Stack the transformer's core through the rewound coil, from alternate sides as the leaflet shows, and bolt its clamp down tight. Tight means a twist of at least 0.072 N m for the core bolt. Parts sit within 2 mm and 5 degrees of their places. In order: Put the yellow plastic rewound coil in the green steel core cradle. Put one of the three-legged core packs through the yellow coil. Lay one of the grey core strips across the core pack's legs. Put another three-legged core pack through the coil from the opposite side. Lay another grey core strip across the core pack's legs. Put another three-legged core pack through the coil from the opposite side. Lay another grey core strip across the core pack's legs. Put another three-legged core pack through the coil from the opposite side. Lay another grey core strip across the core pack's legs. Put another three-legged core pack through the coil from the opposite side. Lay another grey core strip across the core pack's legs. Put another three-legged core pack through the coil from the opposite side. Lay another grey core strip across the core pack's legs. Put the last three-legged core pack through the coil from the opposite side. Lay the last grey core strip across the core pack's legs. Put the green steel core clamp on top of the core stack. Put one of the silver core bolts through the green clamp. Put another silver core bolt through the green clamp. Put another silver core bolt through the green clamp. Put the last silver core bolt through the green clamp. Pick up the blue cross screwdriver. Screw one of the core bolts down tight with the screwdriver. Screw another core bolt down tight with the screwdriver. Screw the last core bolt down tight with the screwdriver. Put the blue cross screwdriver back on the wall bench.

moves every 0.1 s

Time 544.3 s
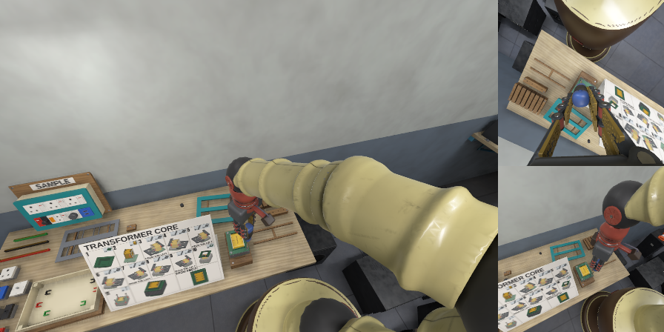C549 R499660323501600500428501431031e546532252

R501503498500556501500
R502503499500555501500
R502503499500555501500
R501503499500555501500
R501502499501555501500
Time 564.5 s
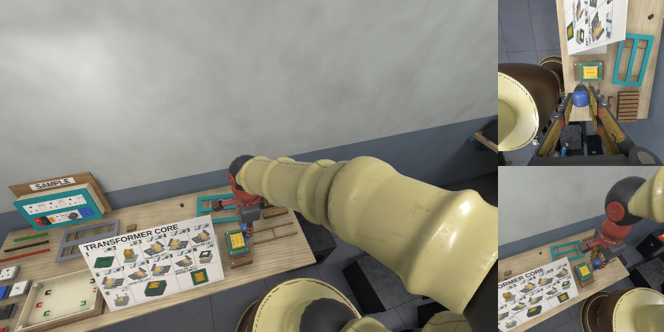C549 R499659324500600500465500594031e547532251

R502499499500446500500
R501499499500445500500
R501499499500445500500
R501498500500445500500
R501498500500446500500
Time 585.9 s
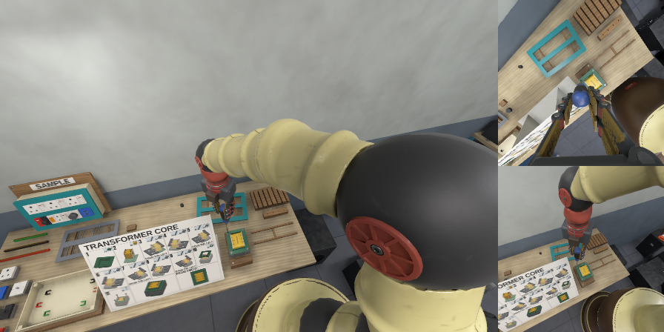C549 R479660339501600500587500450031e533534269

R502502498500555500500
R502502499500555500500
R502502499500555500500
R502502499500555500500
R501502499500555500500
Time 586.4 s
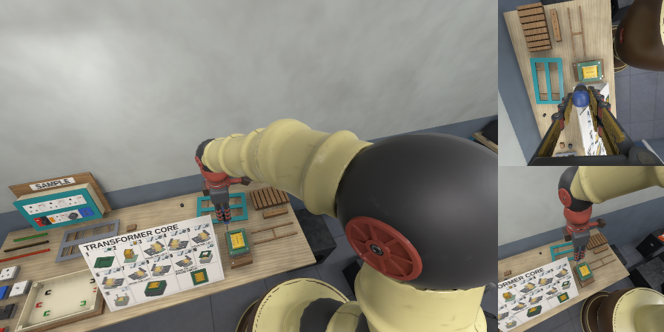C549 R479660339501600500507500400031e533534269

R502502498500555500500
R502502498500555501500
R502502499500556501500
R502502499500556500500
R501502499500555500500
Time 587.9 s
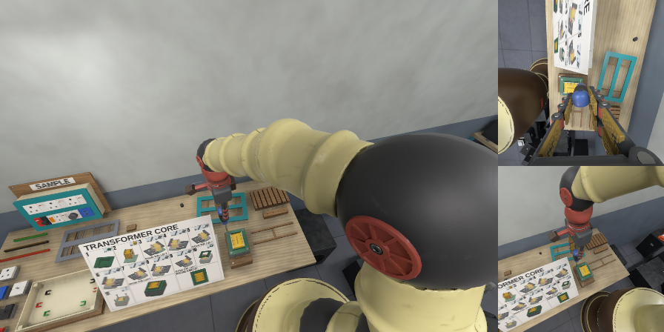C549 R479660339500600500474500597031e533534270

R501502498500555500500
R501502498500555500500
R502502499500551500500
R502501499500533500500
R502501499500514500500
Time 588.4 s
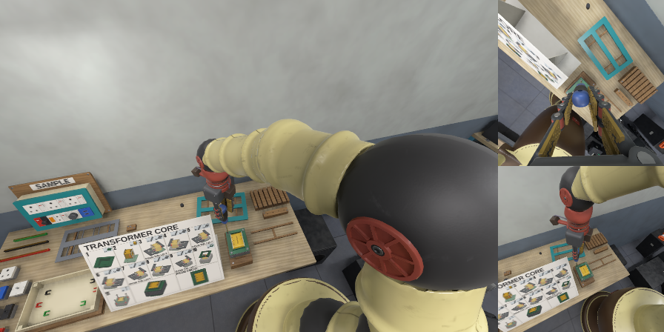C549 R479660339500600500549500587031e533534269

hold
hold
R502498498
R501494498
R502493499
R502494500500496500500
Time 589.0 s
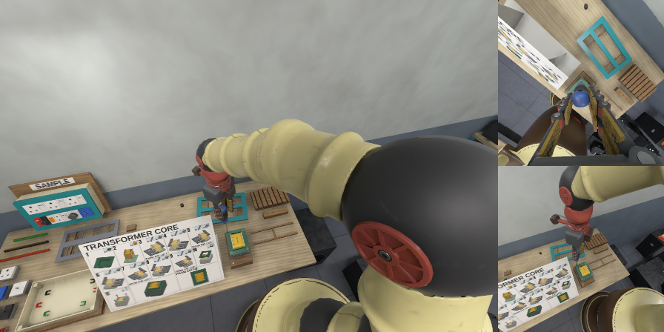C549 R479659338500600500550500587031e534533268

R502497501500478500500
R501497500500458500500
R501498499500448500500
R501498499500446500500
R502498499500446500500
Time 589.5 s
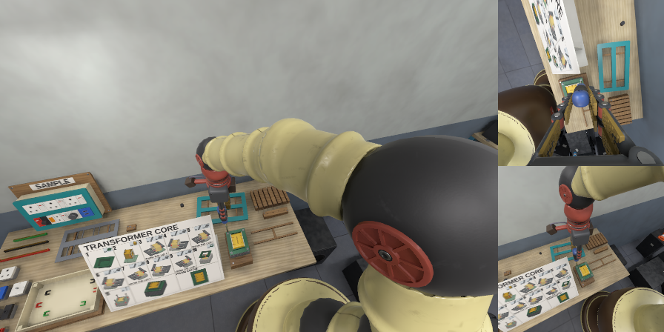C549 R479658339500600500483500599031e534533268

R502498500499446500500
R502499500499446500500
R501499500500446500500
R501498499500445501500
R502498498500445501500
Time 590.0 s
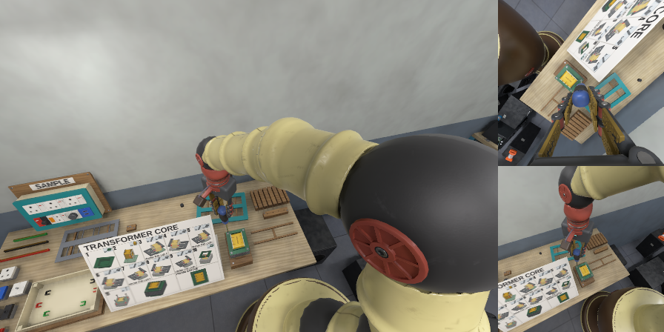C549 R479658339500600500409500541031e534533269

R502498498500446500500
R502498499500446500500
R501498500500445500500
R501499500500445500500
R501498499500446500500
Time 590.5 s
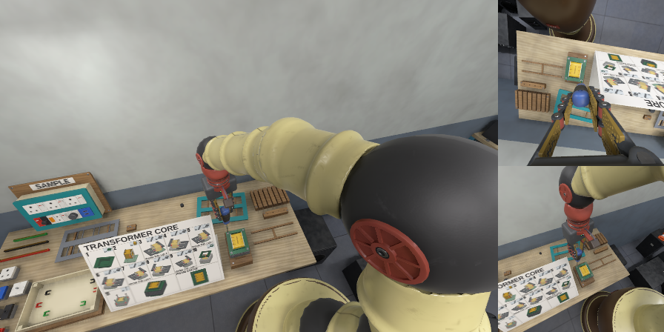C549 R479658338500600499415500447031e534533269

R502498499500446500500
R502498499500445500500
R502498499500445500500
R501498499500446500500
R501498499500446501500
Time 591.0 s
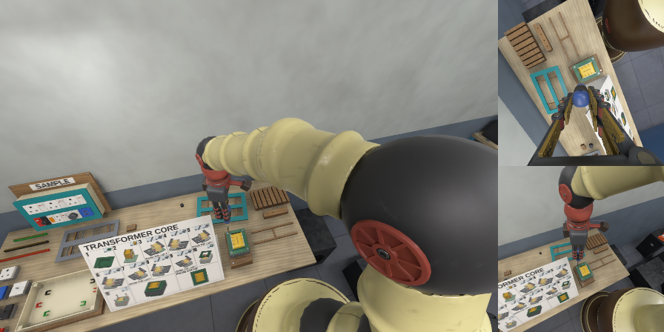C549 R480658338501600500496500400031e534533268

R501498499500445501500
R501498499500445500500
R501498499501446500500
R501498499500449500500
R501498499500467500500
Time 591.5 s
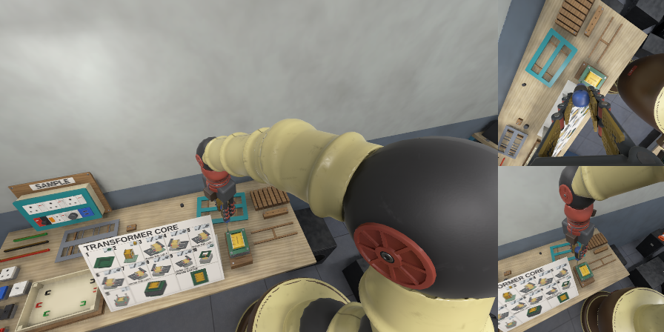C549 R480658338500600500580500440031e534533268

R501499500500487500500
hold
R502498499
hold
hold
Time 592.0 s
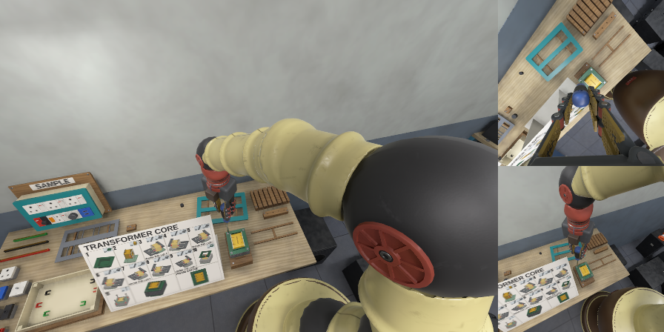C549 R480658339501600500586500450031e534533268

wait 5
R501499499
hold
hold
hold
R500498500
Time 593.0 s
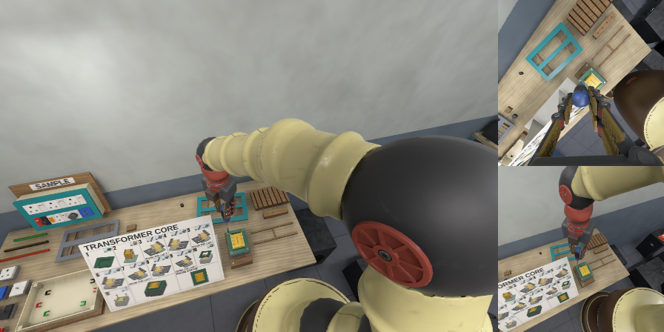C549 R480658339501600500586500450031e534533268

R500499500
R500501500
R501502499
R501503499
R501503499
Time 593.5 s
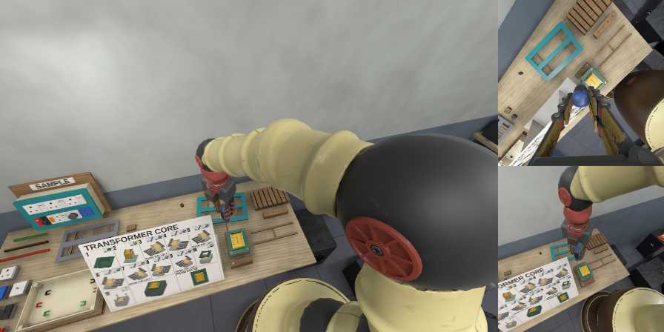C549 R479660339501600500586499450031e533534269

hold
hold
R502501498
R503502497501503501500
R503502497501521501500
R502502498500542500500
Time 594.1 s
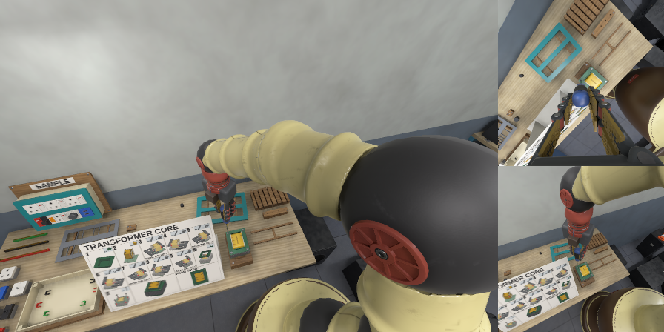C549 R479660338500600501580501440031e533534269

R501502499499553500500
R502502499499555500500
R502502498500555500500
R502501498500555500500
R502501499500555500500
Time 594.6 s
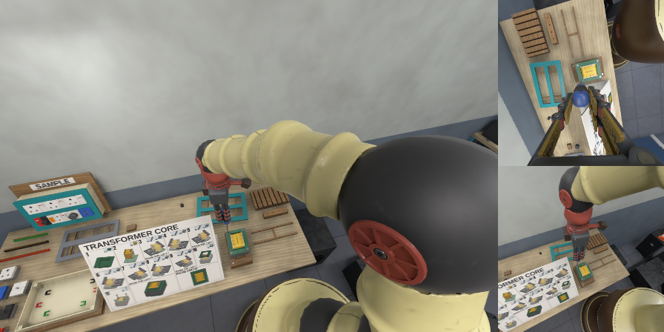C549 R479660338500600501497501400031e533534269

R502501499499555500500
R502501499499555500500
R502501499500555500500
R502501498500555500500
R502501498500556500500
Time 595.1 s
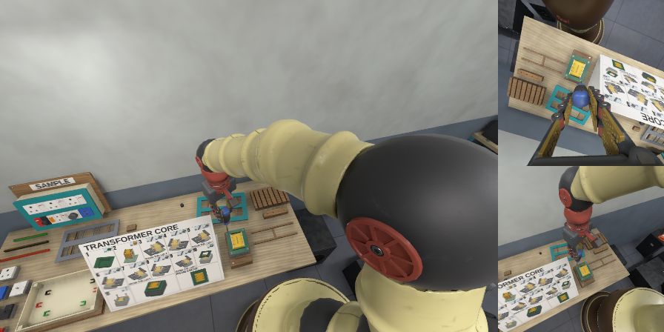C549 R479660338500600500416500446031e533534269

R502502498500556500500
R502502498500555500500
R502502498500555500500
R502502498500555500500
R502501499500555500500
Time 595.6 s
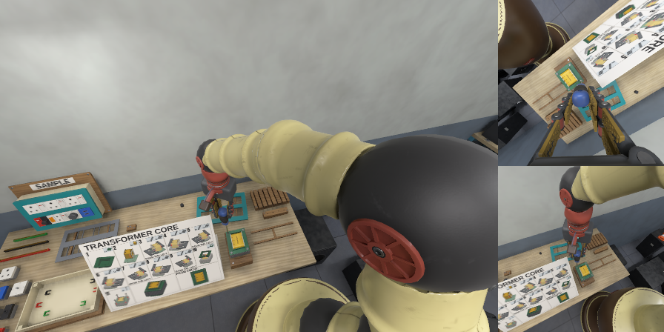C549 R479660338500600500409500541031e533534269

R502501499500555500500
R502501499500556500500
R501501499500556500500
R501501499500555500500
R501501498500555500500
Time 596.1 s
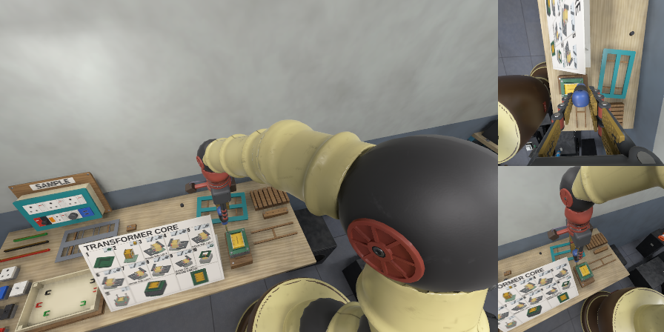C549 R479660338500600500474500597031e533534269

R502501498500555500500
R502501498500552500500
R502501498500534500500
hold
hold
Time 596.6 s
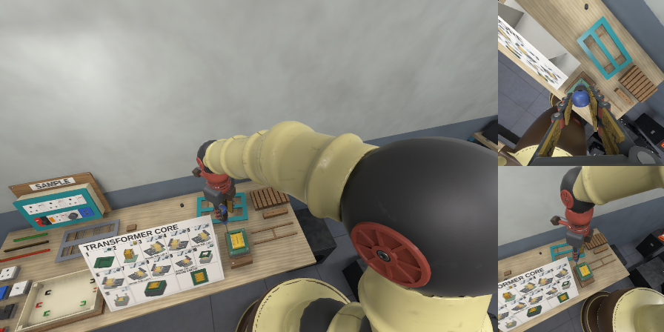C549 R479660338500600501550499587031e534534268

hold
R501497499
R501493500
R501492500
R501494501499497500500
R502497500499479500500
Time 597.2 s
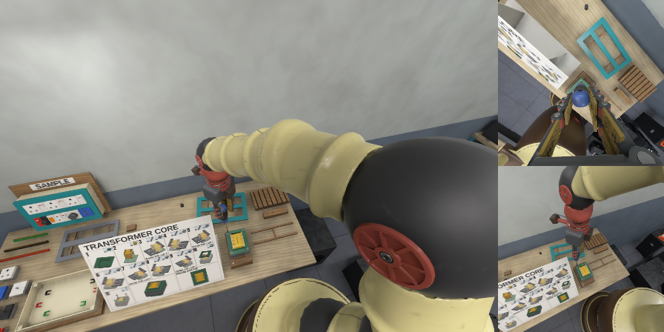C549 R479658339500600500548500588031e534533268

R502498500500458500500
R501498499500448501500
R501498499500446500500
R501498499500446500500
R501498499500446500500
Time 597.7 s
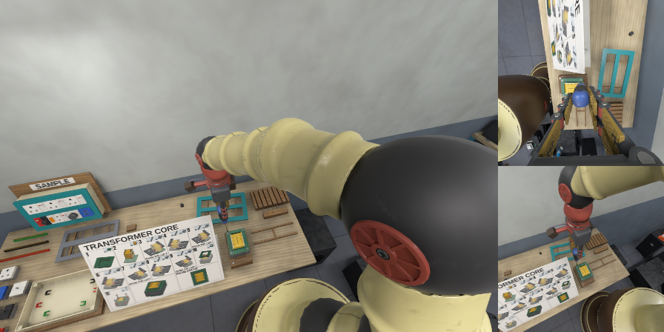C549 R479658339500600500465500594031e534533269

R501498499500446501500
R502498500500445501500
R502499500500445500500
R502499499500446500500
R501499499500446500500
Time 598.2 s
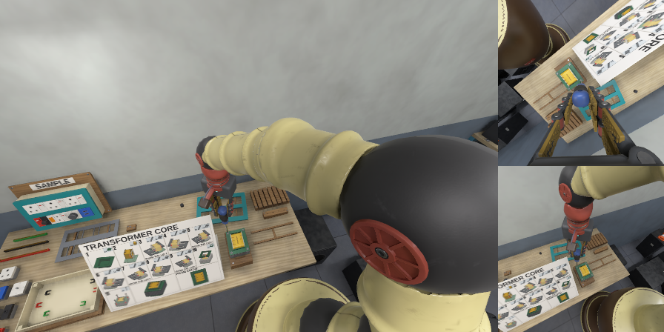C549 R479658338500600499403500523031e534534269

R501498499500445500500
R502498499500445500500
R502498499500446500500
R502498499500446500500
R501498499500445500500
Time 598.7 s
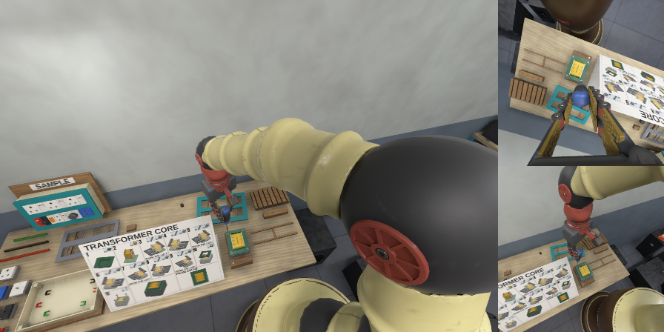C549 R479658338501600499427500432031e534534269

R501498499500445500500
R501498500500446500500
R501498500500446501500
R501498499500445501500
R502499499500445500500
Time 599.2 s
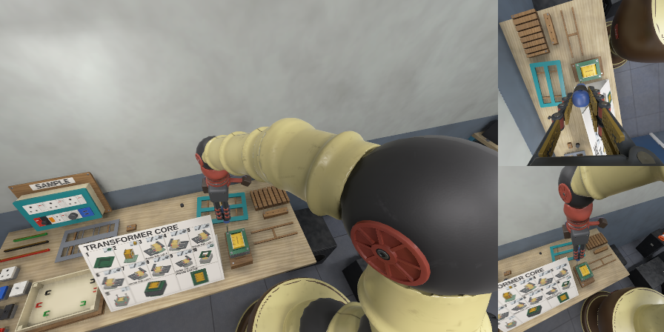C549 R479658338500600500516500401031e534533268

R501499499501446500500
R501498499500446500500
R501498499500449500500
R501498499500467500500
R501498499500487500500
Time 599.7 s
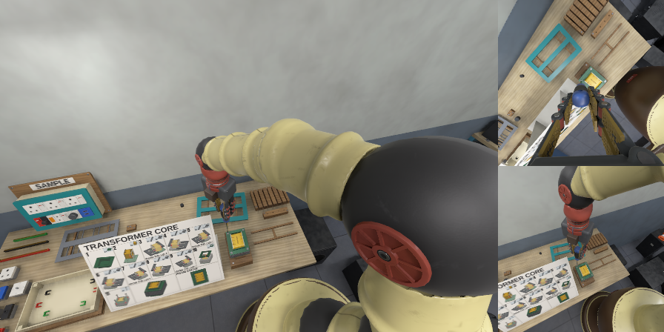C549 R479658339500600500585500448031e534533268

R502498499
hold
hold
hold
R501500500
R501502500
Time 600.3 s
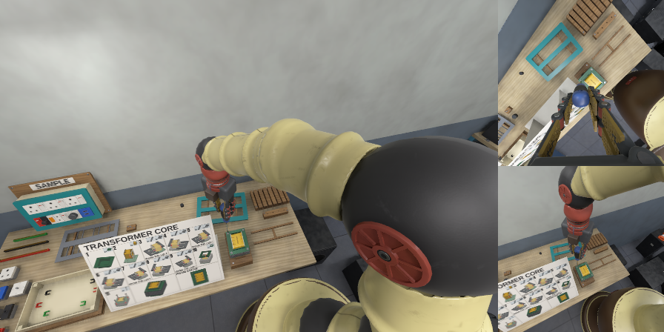C549 R479658339501600500586500450031e534534268

R501504499
R501504499
R501503499
hold
hold
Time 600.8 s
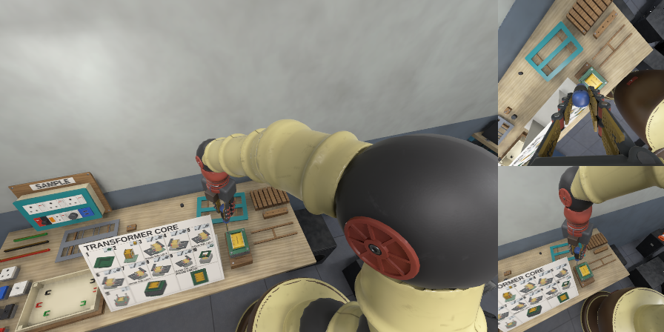C549 R479660339500600500586500450031e533534270

R501502498
R501502497500503500500
R502502497500521500500
R502502498500541501500
R502502498500553501500
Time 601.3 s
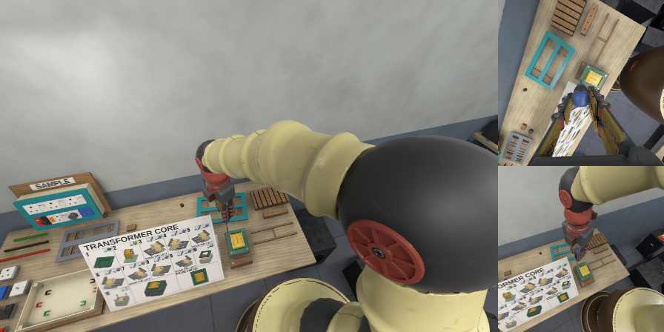C549 R479660339500600501561500421031e533534269

R502501499500555500500
R502501499499555500500
R502501499499555500500
R502501499500555500500
R502501498500555500500
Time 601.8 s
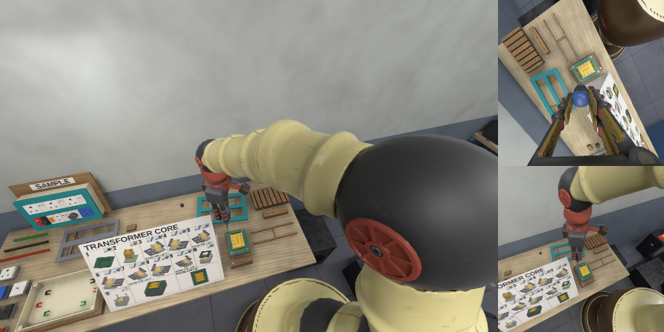C549 R479660338501600500469500405031e533534269

R502501499500556500500
R502501499500556500500
R502501499500555500500
R501502499500555500500
R502502499500555500500
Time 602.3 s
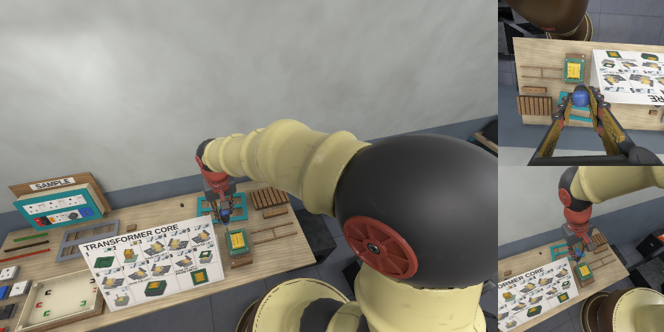C549 R479660339501600499404500474031e533534270

R502501499500555500500
R502501498501555500500
R502501498501556500500
R502501498500556500500
R502501499500555500500
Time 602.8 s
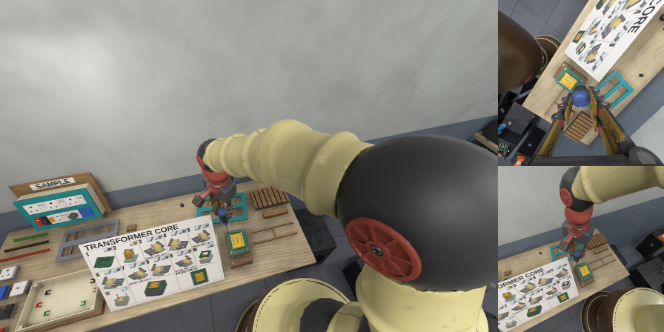C549 R479660339500600500425500566031e533534269

R501501499500555500500
R501501499500555500500
R501501499500555500500
R501501499500555500500
R501501499500556500500
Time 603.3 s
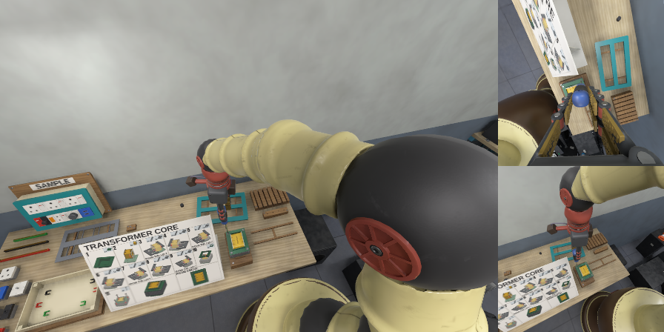C549 R479660339500600500512500599031e533534269

R502501499500552500500
R502501499500533500500
R502501499500513500500
hold
hold
R502497499
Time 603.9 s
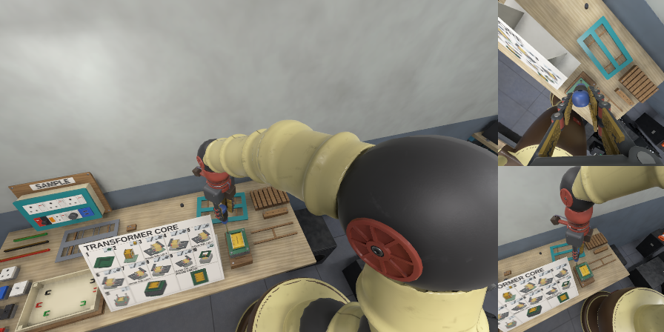C549 R479660339500600500550500587031e533534269

R502493499
R502492500
R502493500500497500500
R501497500500479500500
R501498499500459500500
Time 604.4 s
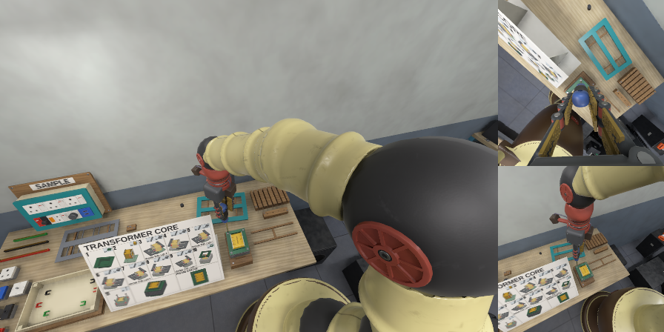C549 R479658339500600500539500592031e534534268

R501498499500448500500
R501498499500446500500
R501498499500445500500
R502498499500445500500
R502498499500446501500
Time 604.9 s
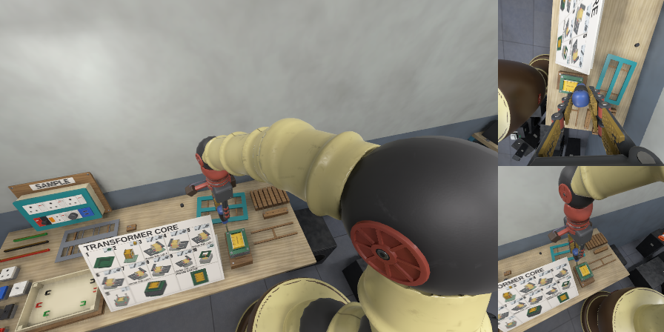C549 R479658339500600500447500585031e534534268

R502498499500446500500
R501499499500446500500
R501499499500445500500
R501499499500445500500
R501498499500446500500
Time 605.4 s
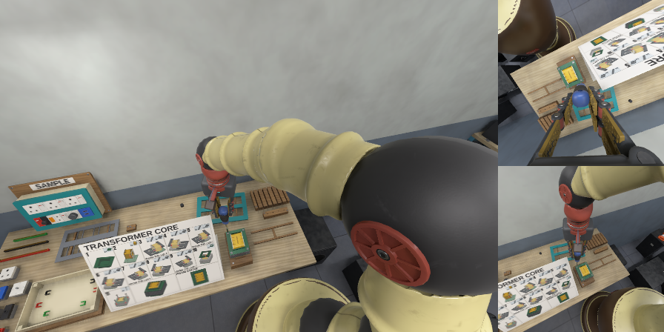C549 R479658338500600500400500503031e534534268

R501498499500446500500
R501498500500446500500
R501499500500445500500
R501498499500445500500
R501498499500445500500
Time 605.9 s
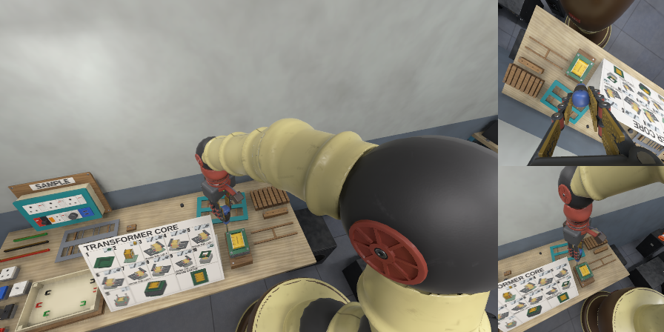C549 R479658338500600500442500419031e534534269

R501498499500446500500
R501498500500446500500
R501498500500446500500
R501498499500445500500
R502499499500445500500
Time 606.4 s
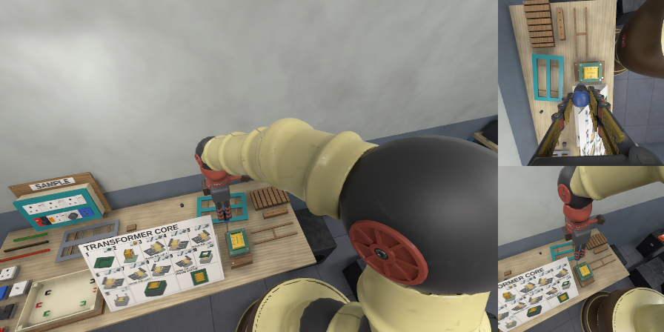C549 R479658339501600500535500406031e534534269

R502498499500445500500
R502498499500449501500
R501498499500468501500
R501499499500488500500
R501499499500498500500
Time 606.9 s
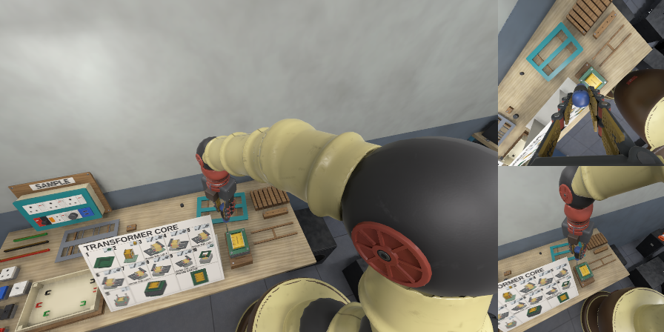C549 R479658339500600500586500449031e534534268

hold
hold
R502498499
R502499499
R502501499
R501503499
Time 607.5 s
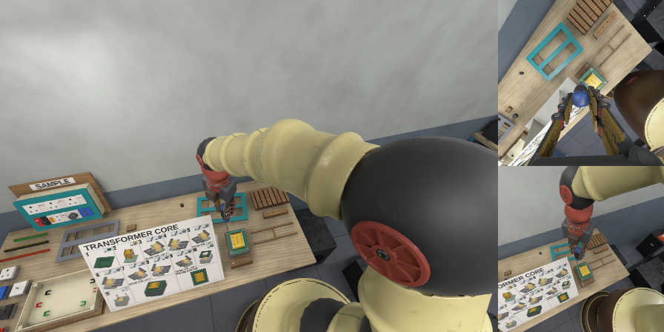C549 R479659339500600500586500450031e534534269

R501504499
R501503499
R502501499500499500500
hold
R502501499500500500500
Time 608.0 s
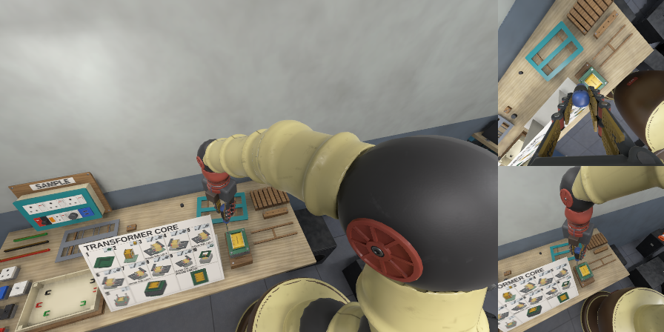C549 R479660339500600500587500450031e533534269

R501501499
hold
hold
R501501498
R501502498500504500500
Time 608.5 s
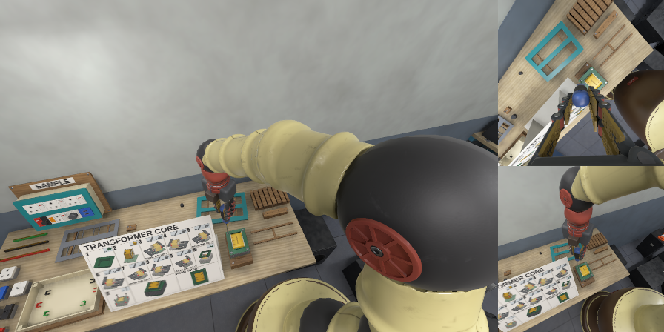C549 R479660339500600500586500450031e533534269

R501502498500522500500
R501502498500541500500
R502502498500552500500
R502502499500555501500
R502501499499555501500
